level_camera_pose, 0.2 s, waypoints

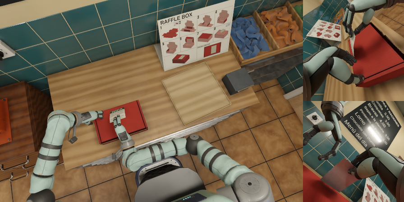R -157 853 178, -29 50 82, -17 -87 47, 0, tips 11 37 103, 17 44 104, 2 45 104. L -261 878 177, 1 100 0, -83 0 -55, 38, tips 13 -14 104, 17 -65 105, 4 -65 105. Base. Camera 1010, 0 95 30, 100 -1 0
R461713295471550582483413547000t500500500i500500500m500500500 L435719294501600500417500445038t500500500i500500500m500500500 B500500500

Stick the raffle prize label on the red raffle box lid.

R462716292471550582483413547000t505519491i499485493m502491495 L435719294501600500417500445039
